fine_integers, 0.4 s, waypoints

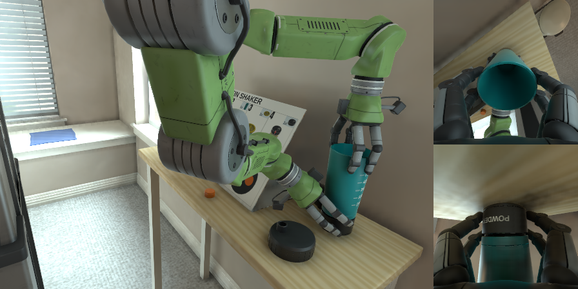R 551 -148 30, 61 -50 -61, 64 77 1, 69, tips 18 -44 147, 18 41 146, -18 40 147, -18 -43 146. L 552 -149 183, 0 0 -100, -57 -82 0, 76, tips 18 48 147, 18 -43 146, -18 -44 146, -18 48 146. Base. Camera -41 -446 420, 55 76 -35, 82 -57 5
55113,-14772,3004,7697,21234,-3682,6874,1850,-4408,14678,1842,4066,14647,-1842,4016,14655,-1842,-4304,14646,55215,-14885,18313,29954,-9435,-32,7564,1842,4815,14676,1842,-4349,14620,-1842,-4378,14620,-1842,4778,14645,0,0,0

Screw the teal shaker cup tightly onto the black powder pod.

55174,-14790,2850,7651,21266,-3710,5428,1843,-3166,14567,1842,1766,14251,-1842,1732,14263,-1842,-1626,14167,55233,-14959,18318,25158,-18856,-23,6035,1798,4374,14685,1942,-3158,14550,-1742,-3202,14544,-1742,3157,14552,-4,-2,-1
